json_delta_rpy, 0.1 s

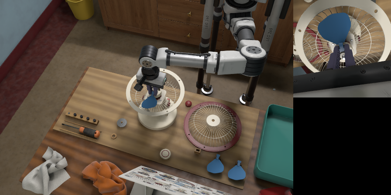R 669 -243 217, 0 0 -100, 2 -100 0, 13. Base. Camera 1351 94 1297, -49 -27 -83, -37 93 -8

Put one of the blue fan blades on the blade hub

{"arm": {"grip": 0.26}}
